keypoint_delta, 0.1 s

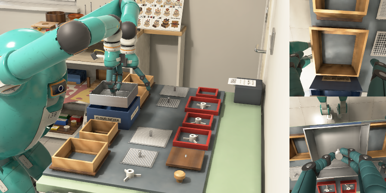R -106 552 1431, 2 100 3, 27 -3 96, 11, tips 0 -14 145, 12 13 146, -12 15 146. L -62 613 1601, 0 100 -1, 97 0 -25, 126, tips 0 89 137, 12 -88 138, -12 -88 138. Base. Camera 688, 0 38 93, 100 -1 0

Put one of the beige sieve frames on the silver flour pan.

R499507498504500512498500491t500521489i500484493m500482492 L500522501t500500500i500499500m500499500
